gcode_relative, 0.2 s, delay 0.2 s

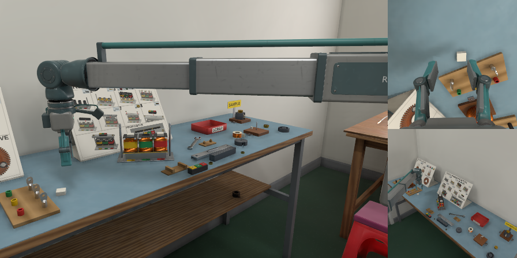R 823 517 98, 0 -1 -100, -91 41 -1, 50. Base. Camera 43 772 384, 70 -66 -26, -68 -73 1

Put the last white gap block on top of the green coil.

G91 G1 X-0.6 Y2.6 Z-7.6
